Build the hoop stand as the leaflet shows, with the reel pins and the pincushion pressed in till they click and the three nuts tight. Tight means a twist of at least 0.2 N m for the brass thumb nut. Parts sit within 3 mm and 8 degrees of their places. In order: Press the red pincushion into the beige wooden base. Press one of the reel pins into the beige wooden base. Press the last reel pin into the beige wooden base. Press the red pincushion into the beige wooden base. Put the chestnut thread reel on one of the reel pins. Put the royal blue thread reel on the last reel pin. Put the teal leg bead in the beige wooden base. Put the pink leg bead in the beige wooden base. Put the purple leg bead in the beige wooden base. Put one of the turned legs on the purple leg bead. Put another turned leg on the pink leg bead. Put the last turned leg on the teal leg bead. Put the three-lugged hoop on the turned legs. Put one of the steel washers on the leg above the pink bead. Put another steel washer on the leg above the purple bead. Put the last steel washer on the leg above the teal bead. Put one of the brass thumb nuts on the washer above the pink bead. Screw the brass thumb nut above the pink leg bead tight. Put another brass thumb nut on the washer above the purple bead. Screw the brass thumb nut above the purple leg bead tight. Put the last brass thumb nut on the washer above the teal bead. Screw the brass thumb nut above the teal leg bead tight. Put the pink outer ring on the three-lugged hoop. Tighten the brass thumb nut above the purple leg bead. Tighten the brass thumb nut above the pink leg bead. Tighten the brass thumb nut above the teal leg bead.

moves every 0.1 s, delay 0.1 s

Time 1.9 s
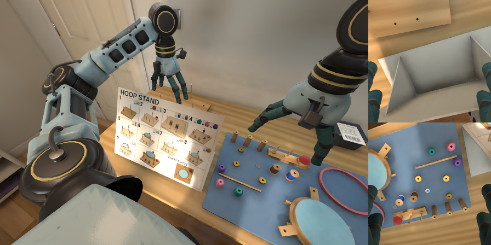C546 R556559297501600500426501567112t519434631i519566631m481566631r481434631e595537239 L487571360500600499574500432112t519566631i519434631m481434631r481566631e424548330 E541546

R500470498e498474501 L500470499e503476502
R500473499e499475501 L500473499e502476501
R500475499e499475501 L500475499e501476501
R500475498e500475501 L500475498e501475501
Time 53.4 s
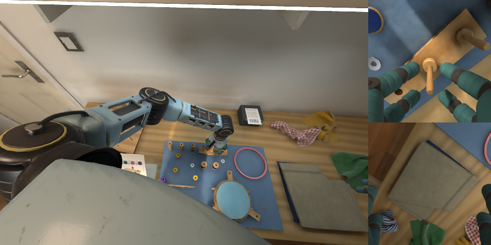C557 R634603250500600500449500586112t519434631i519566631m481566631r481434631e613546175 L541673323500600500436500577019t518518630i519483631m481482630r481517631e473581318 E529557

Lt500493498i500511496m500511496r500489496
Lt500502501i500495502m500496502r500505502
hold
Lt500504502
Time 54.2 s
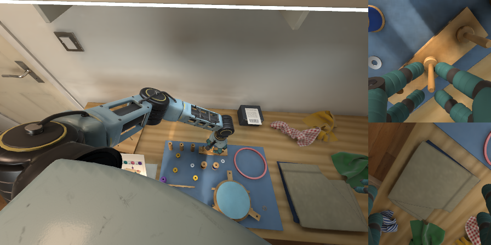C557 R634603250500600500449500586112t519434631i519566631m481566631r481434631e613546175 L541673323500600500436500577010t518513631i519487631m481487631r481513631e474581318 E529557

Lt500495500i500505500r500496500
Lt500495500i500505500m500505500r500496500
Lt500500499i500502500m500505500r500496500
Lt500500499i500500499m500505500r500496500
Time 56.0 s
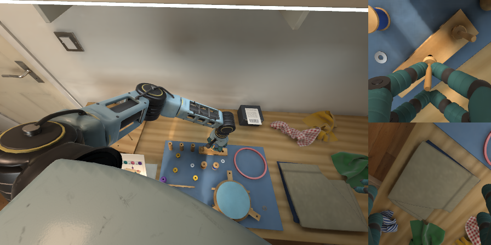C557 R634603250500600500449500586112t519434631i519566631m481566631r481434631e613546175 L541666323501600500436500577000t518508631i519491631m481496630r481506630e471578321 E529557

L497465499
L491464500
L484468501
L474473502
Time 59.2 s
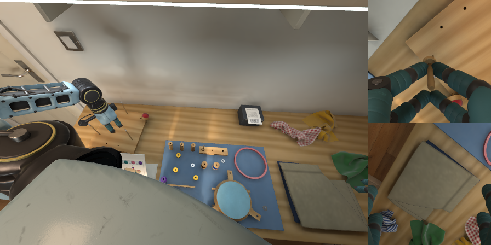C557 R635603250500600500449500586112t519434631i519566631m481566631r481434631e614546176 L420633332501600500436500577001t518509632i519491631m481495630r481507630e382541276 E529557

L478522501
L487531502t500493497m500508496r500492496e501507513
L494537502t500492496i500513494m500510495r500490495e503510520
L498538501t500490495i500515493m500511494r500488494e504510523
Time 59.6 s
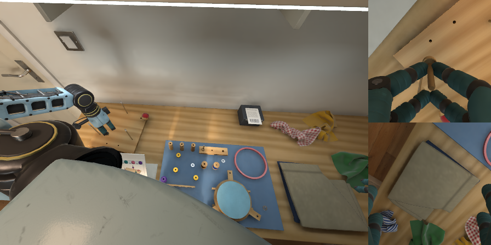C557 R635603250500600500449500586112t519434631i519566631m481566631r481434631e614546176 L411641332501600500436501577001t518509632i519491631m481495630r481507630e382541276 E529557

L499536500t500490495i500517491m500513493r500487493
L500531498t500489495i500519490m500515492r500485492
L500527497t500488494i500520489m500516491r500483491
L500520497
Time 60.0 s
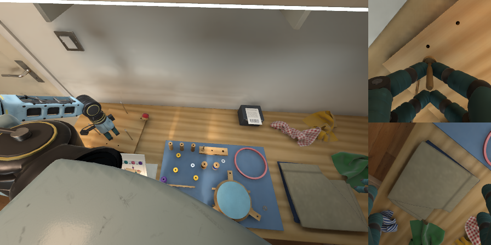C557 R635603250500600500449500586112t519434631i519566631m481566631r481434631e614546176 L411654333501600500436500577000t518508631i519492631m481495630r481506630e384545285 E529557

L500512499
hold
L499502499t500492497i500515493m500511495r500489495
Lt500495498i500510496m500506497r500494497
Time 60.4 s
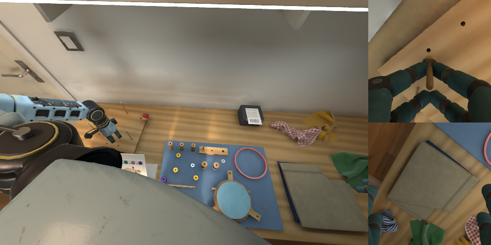C557 R635603250500600500449500586112t519434631i519566631m481566631r481434631e614546176 L411660333501600500436500577000t518508631i519492631m481495630r481506630e386546289 E529557

L500500499
hold
hold
L500502499
L501506500
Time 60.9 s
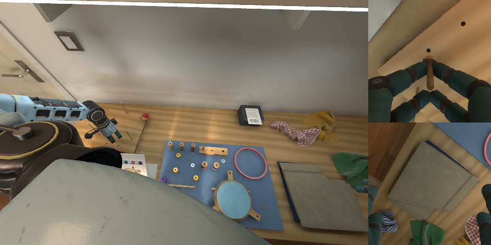C557 R635603250500600500449500586112t519434631i519566631m481566631r481434631e614546176 L411660333500600500436500577001t518508631i519491631m481495630r481507630e386546289 E529557

L501508500500500501500
L501509499
L501510499500500501500
L501510499
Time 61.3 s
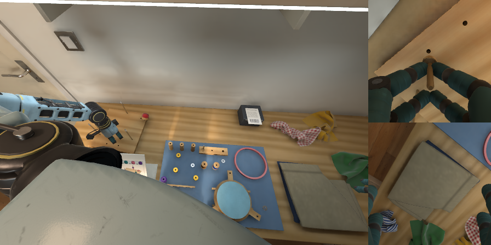C557 R635603250500600500449500586112t519434631i519566631m481566631r481434631e614546176 L411663333500600500436500577001t518508631i519491631m481495630r481507630e387547291 E529557

L501510499500500501500
L501510498
L501511499500500501500
L500510499
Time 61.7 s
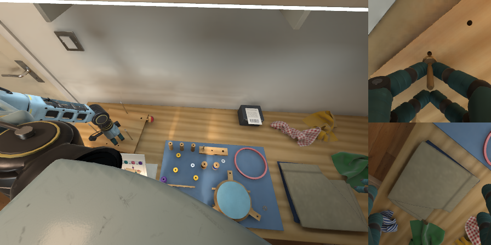C557 R635603250500600500449500586112t519434631i519566631m481566631r481434631e614546176 L412667333499600500436499577001t518508631i519491631m481495630r481507630e388549295 E529557

L500506499
hold
hold
L500500499
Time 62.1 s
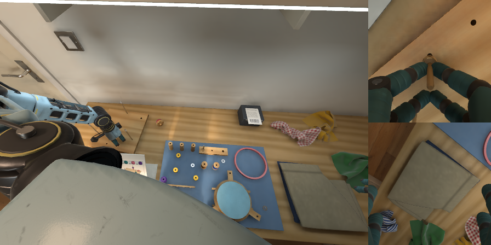C557 R635603250500600500449500586112t519434631i519566631m481566631r481434631e614546176 L412669332498600500436499577001t518508631i519491631m481495630r481507630e389550297 E529557

hold
hold
hold
hold
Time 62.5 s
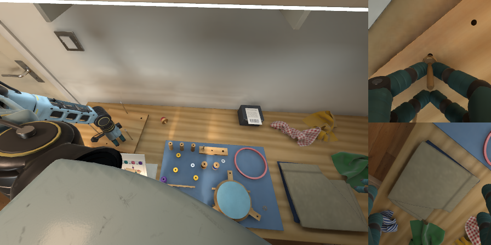C557 R635603250500600500449500586112t519434631i519566631m481566631r481434631e614546176 L412669333498600500436499577001t518508631i519491631m481495630r481507630e390550297 E529557

hold
hold
hold
hold
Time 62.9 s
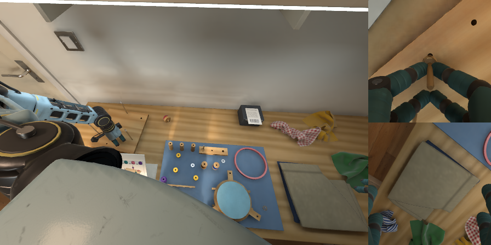C557 R635603250500600500449500586112t519434631i519566631m481566631r481434631e614546176 L412669332498600500436499577001t518508631i519491631m481495630r481507630e390550297 E529557

hold
hold
hold
hold
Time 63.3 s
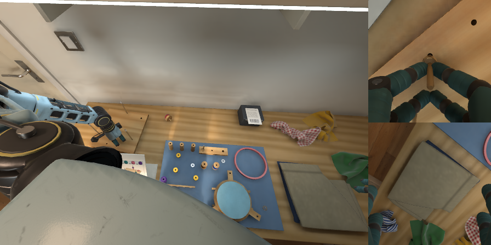C557 R635603250500600500449500586112t519434631i519566631m481566631r481434631e614546176 L412669333498600500436499577001t518508631i519491631m481495630r481507630e390550297 E529557

hold
hold
L499501499
L498502498
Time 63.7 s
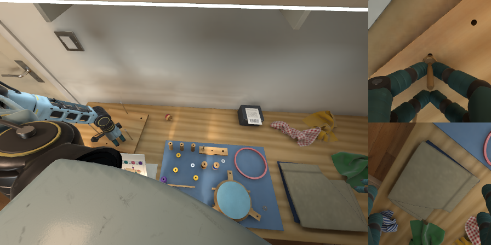C557 R635603250500600500449500586112t519434631i519566631m481566631r481434631e614546176 L412669333498600500436499577001t518508631i519491631m481495630r481507630e390550297 E529557

L497502498
L497502498
hold
hold
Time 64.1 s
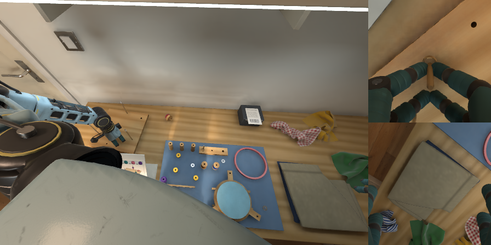C557 R635603250500600500449500586112t519434631i519566631m481566631r481434631e614546176 L411670332498600500436499577001t518508631i519491631m481495630r481507630e390550297 E529557

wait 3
L500500499
L501500499
hold
hold
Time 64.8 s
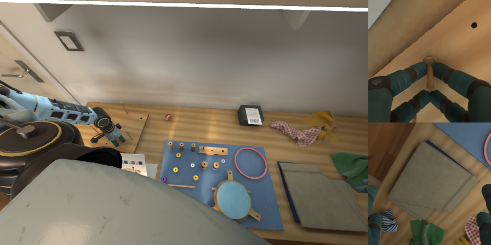C557 R635603250500600500449500586112t519434631i519566631m481566631r481434631e614546176 L411670332498600500436499577001t518508631i519491631m481495630r481507630e390550298 E529557

hold
L499500499
L499502499
L499503499
L500504499
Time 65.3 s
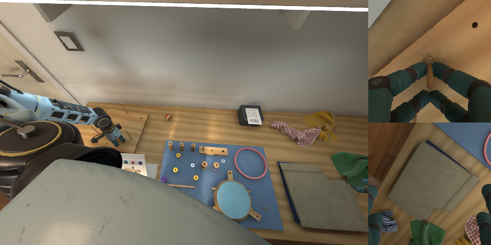C557 R635603250500600500449500586112t519434631i519566631m481566631r481434631e614546176 L411671332498600500436499577001t518508631i519491631m481495630r481507630e390551298 E529557

L499503499
L499503499
Lt500493497i500512494m500509496r500491496
Lt500492496i500514493m500511495r500489495
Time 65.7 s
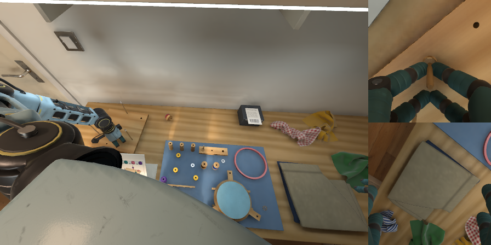C557 R635603250500600500449500586112t519434631i519566631m481566631r481434631e614546176 L411672332498600500436499577001t518508631i519491631m481495630r481507630e390551299 E529557

Lt500490496i500516492m500512494r500487494
R499499499 Lt500489495i500517492m500514493r500486493
Lt500488495i500519491m500516492r500484492
Lt500487494i500520490m500517491r500483491
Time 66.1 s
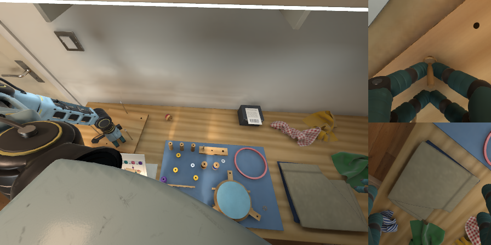C557 R635603250500600500449500586112t519434631i519566631m481566631r481434631e614546176 L411672332498600500436499577000t518508631i519492631m481495630r481506630e391551299 E529557

L499502499
L499503499m500516491
L499504499
L500504499
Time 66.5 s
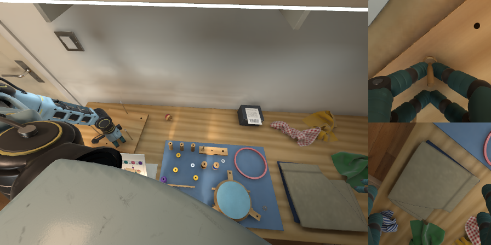C557 R635603250500600500449500586112t519434631i519566631m481566631r481434631e614546176 L411672332498600500436499577000t518508631i519492631m481495630r481506630e391551299 E529557

L500504499
hold
L499503499
hold
hold
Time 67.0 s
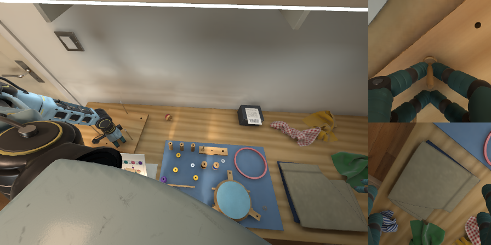C557 R635603250500600500449500586112t519434631i519566631m481566631r481434631e614546176 L411673332498600500436499577000t518508631i519492631m481495630r481506630e391552300 E529557

L499504499
hold
L499505499
hold
L499505499
hold
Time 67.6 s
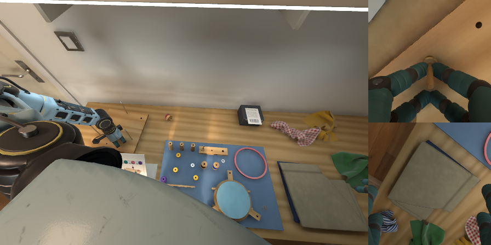C557 R635603250500600500449500586112t519434631i519566631m481566631r481434631e614546176 L411674332498600500436499577000t518508631i519492631m481495630r481506630e391552301 E529557

hold
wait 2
L499504499
L499505498
L498505498
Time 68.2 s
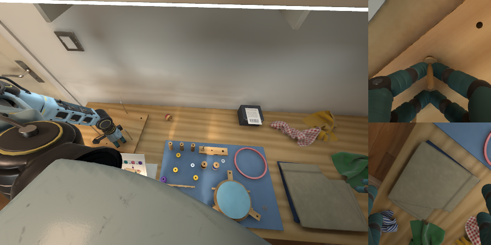C557 R635603250500600500449500586112t519434631i519566631m481566631r481434631e614546176 L411674332498600500436499577000t518508631i519492631m481495630r481506630e392552301 E529557

hold
hold
L499506498
hold
L499507498
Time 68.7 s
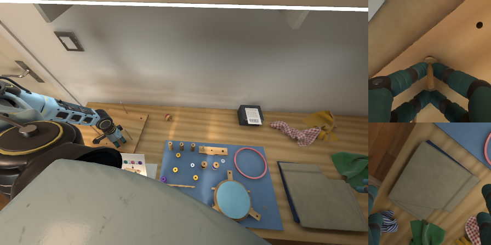C557 R635603250500600500449500586112t519434631i519566631m481566631r481434631e614546176 L411674333497600500436498577000t518508631i519492631m481495630r481506630e391552301 E529557

L499508499
hold
hold
hold
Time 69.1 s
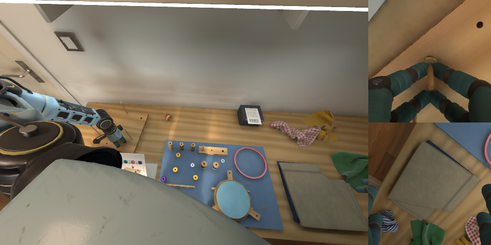C557 R635603250500600501449500586112t519434631i519566631m481566631r481434631e614546177 L411674333497600500436498577000t518508631i519493630m481495630r481506630e391553302 E529557

L498506498t500490496i500515493m500512494r500487494
L498505498t500492497i500512495m500509496r500490496
L498503498t500493498i500509496m500507497r500493497
L498502498t500494498i500508497m500506497r500494497
L498500499i500507498m500505498r500495498
L499499499t500496499i500506498m500504498r500496498
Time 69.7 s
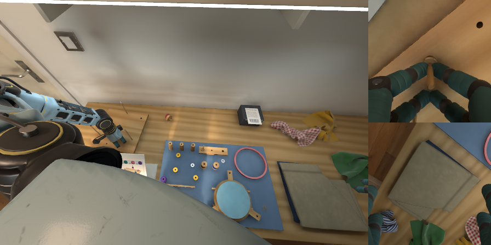C557 R635603250500600500449500586112t519434631i519566631m481566631r481434631e614546176 L411674332497600500436499577000t518508631i519492631m481495630r481507630e391552301 E529557

hold
Li500506498m500503499
Lr500497499
hold
Li500505498
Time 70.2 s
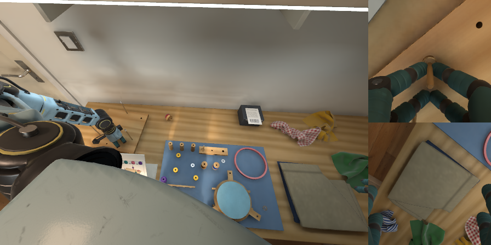C557 R635603250500600500449500586112t519434631i519566631m481566631r481434631e614546176 L411674332498600500436499577001t518508631i519491631m481494631r481507631e391552300 E529557

Lt500496499
Lm500503499
hold
L499498499
L500497499
L500497499
L500497499
L500496498
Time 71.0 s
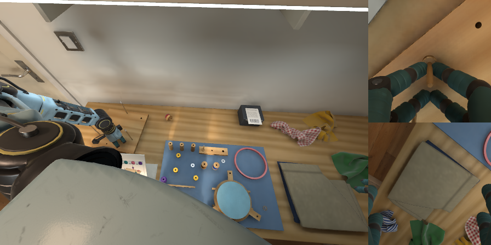C557 R635603250500600500449500586112t519434631i519566631m481566631r481434631e614546175 L411673332498600500436499577001t518509632i519491631m481494631r481507631e391552300 E529557

L500496498
L500496498
hold
hold
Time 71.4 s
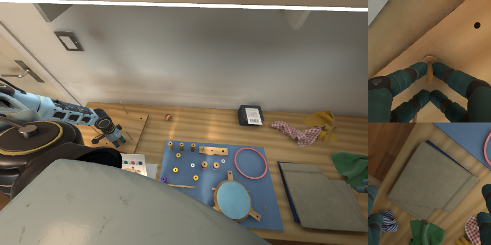C557 R635603250500600500449500586112t519434631i519566631m481566631r481434631e614546175 L411672332498600500436499577001t518509632i519491631m481494631r481507631e391551299 E529557

L500498499
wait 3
Lt500498499i500503499m500501499r500499499
Lt500501500i500499500m500501500r500501500
Lt500502500i500498500m500498500r500502500
Lt500504500i500496500m500495500r500504500
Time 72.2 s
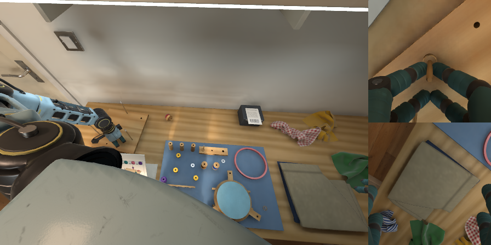C557 R635603250500600500449500586112t519434631i519566631m481566631r481434631e614546176 L411672332498600500436499577002t518509632i519491631m481494631r481508631e390551298 E529557

Lt500510499i500490500m500489500r500510500
L499500499m500489500
Li500494499
Lt500501500
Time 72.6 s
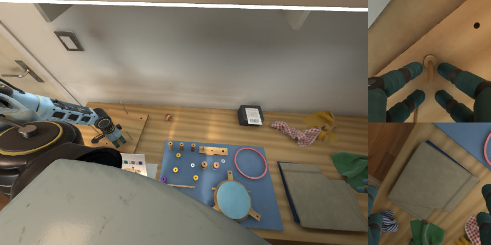C557 R635603250500600500449500586112t519434631i519566631m481566631r481434631e614546176 L411672332498600500436499577019t518518631i519483632m481485631r481516631e390551299 E529557

Lm500498500
hold
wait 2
L500496499
L500492500
